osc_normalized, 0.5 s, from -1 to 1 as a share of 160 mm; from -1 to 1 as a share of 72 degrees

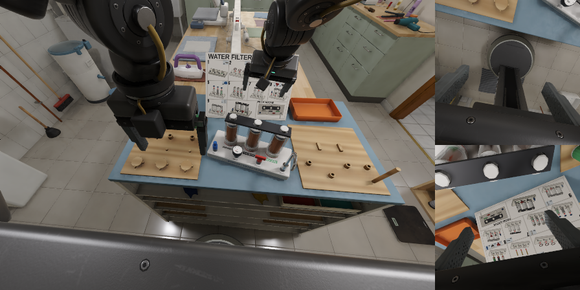R 570 -102 1175, 38 -2 -92, 15 99 5, 106. L 297 109 1220, 0 0 -100, 0 -100 0, 110. Camera 124 6 1467, 59 5 -80, 9 -100 0

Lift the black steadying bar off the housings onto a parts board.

[-0.024, 0.043, -0.048, 0.051, 0.040, -0.249, -0.87, 0.000, 0.000, 0.000, 0.000, 0.000, 0.000, -1.00]
